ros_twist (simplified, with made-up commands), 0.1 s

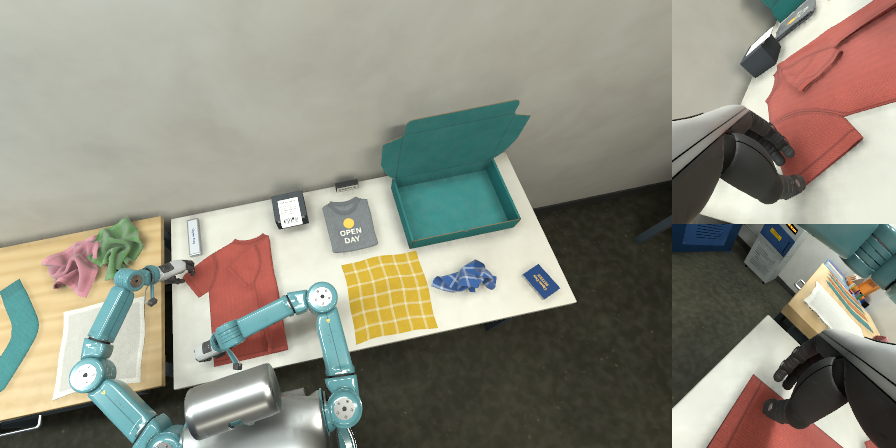R 395 149 31, 0 4 -100, 2 100 4, 24, tips 15 27 124, 21 66 125, 4 66 125. L 690 231 29, 2 -3 -100, -54 84 -4, 24, tips 16 -27 124, 21 -66 126, 4 -66 125. Base. Camera 153 -278 1344, 43 -4 -90, -21 -98 -5

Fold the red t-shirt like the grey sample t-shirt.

right_twist: {linear: {x: -0.009, y: 0.001, z: -0.039}, angular: {x: 0.00, y: 0.00, z: 0.00}}
right_gripper: {position: 0.024}
right_thumb: {thumb_x: 0.000, thumb_y: 0.000, thumb_z: 0.000}
right_index: {index_x: 0.000, index_y: 0.000, index_z: 0.000}
right_middle: {middle_x: 0.000, middle_y: 0.000, middle_z: 0.000}
left_twist: {linear: {x: 0.001, y: 0.003, z: -0.033}, angular: {x: 0.00, y: 0.01, z: -0.08}}
left_gripper: {position: 0.024}
left_thumb: {thumb_x: 0.000, thumb_y: 0.000, thumb_z: 0.000}
left_index: {index_x: 0.000, index_y: 0.000, index_z: 0.000}
left_middle: {middle_x: 0.000, middle_y: 0.000, middle_z: 0.000}
cmd_vel: {linear: {x: 0.000, y: 0.000}, angular: {z: 0.00}}
